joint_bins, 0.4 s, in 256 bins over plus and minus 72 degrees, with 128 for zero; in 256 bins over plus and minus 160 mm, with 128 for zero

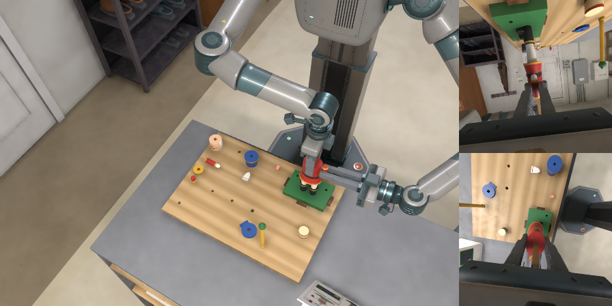R joints 86 0 -99 93 -95 81 2, 516 133 1038, 1 0 -100, -100 -3 -1, 42. L joints 22 52 -43 95 144 -58 81, 514 174 1030, 5 -100 -8, 100 5 1, 17. Torso joints 868. Base. Camera 1194 330 2101, -46 -34 -82, -51 86 -7

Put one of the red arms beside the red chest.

128 128 128 128 128 128 128 113 128 128 128 128 128 128 128 1 128 128 128 128
